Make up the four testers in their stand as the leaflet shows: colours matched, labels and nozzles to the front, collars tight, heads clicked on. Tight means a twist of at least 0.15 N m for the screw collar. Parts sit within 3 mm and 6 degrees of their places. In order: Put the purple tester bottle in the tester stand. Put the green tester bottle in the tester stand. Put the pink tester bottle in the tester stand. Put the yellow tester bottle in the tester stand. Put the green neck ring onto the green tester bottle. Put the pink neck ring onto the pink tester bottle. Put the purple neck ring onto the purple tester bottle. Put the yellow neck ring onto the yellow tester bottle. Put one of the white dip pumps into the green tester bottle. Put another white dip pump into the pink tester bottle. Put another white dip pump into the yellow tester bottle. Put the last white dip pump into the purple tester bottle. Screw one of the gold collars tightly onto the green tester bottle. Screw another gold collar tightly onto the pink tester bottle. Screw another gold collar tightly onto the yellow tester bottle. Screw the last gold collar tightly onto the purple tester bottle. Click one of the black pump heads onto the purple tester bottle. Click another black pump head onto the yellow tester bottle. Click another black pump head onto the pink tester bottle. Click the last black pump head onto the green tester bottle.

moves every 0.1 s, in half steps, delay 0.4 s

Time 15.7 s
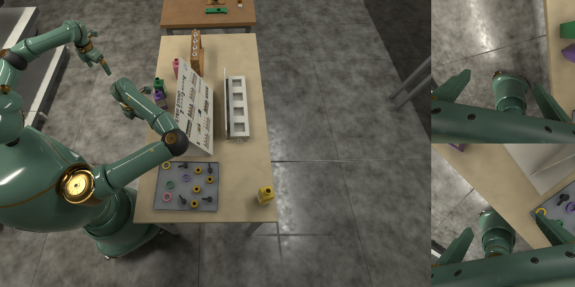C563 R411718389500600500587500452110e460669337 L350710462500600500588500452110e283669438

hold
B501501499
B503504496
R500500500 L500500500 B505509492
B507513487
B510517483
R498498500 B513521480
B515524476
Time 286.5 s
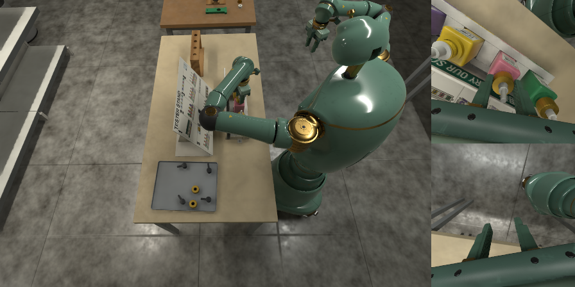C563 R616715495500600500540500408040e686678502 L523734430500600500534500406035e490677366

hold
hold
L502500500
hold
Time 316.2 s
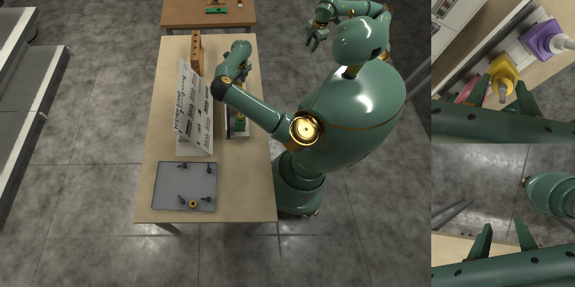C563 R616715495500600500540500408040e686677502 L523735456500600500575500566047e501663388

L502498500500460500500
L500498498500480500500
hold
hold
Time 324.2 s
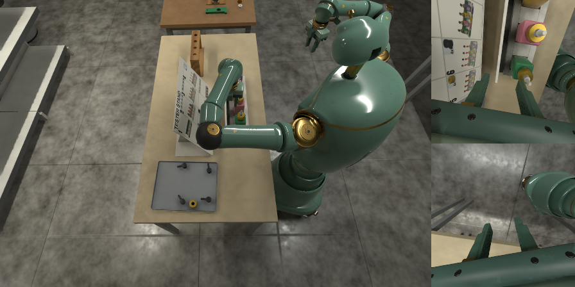C563 R616715495500600500540500408040e686677502 L508716407500600500600500494048e490660338

L487502452500466500500
L487502450498466500500
L487504446498464500500
L487506440500464500500
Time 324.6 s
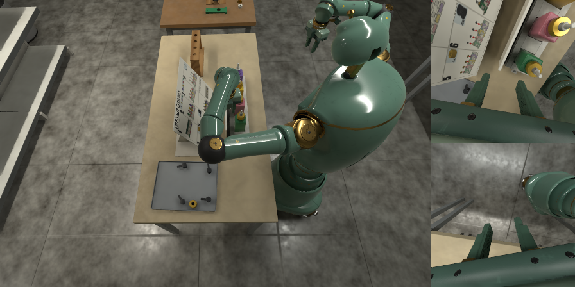C563 R616715495500600500540500408040e686677502 L505716397500600500598500522048e492661327

L485510430500466500500
L486516420498466500500
L488520414498466500500
L488520410498464500500
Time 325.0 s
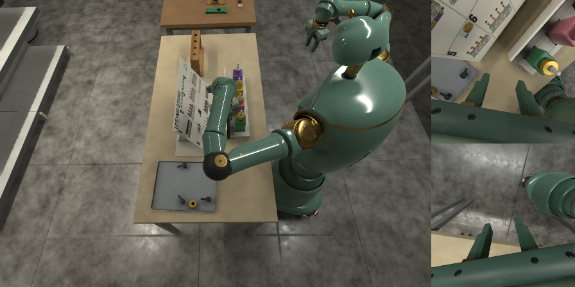C563 R616715495500600500540500408040e686677502 L502717385500600500588500547048e496665315

L488520408498466500500
L484520408498466500500
L482520410498464500500
L482522410498466500500e573546455
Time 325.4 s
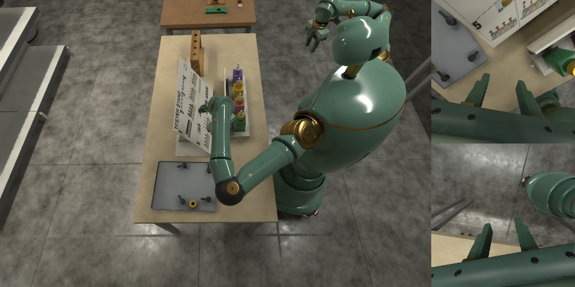C563 R616715495500600500540500408040e686677502 L499721368500600501573499569048e505676298

L482522408498466500500
L484522410498464500500e571520465
L484522412498464502500
L478524412498468502500
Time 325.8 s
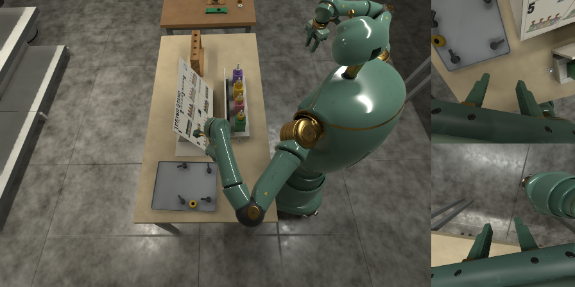C563 R616715495500600500540500408040e686677502 L495725348501600501551499586048e520688284

L468528411498470500500e542528491
L453538425498476500500
L441548441498482502500e498538512
L431554455498490502500
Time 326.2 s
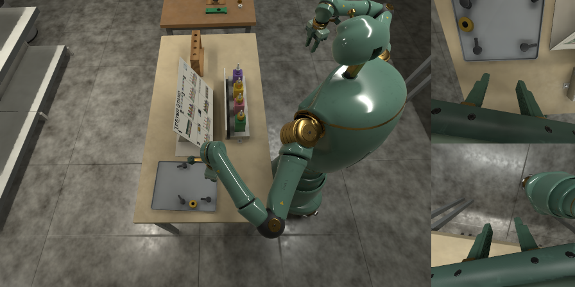C563 R616715495500600500540500408040e686676502 L492731328500600501527499596048e536694276

L427556465e465538529
L428556475
L440554483e467534531
L462544489
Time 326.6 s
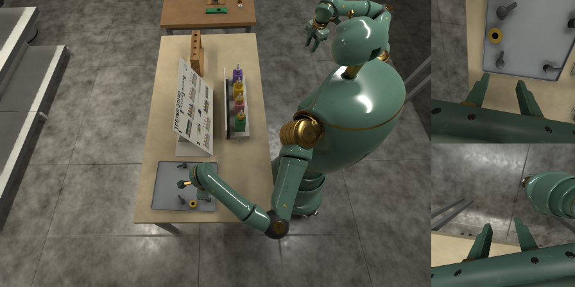C563 R616715495500600500540500408040e686677502 L481740313501600501510499599048e542702276

L482532496
L494526498e500502500
L498524500
L498518500
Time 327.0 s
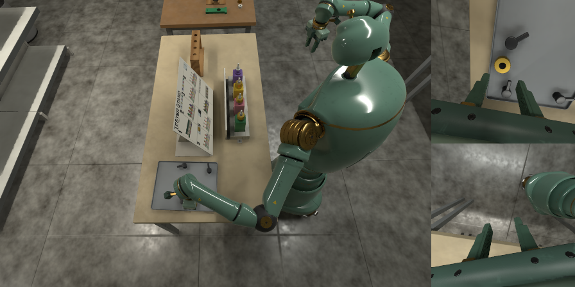C563 R616715495500600500540500408040e686677502 L467752308501600500510500600048e534709283

L498510500
L500504500
hold
hold
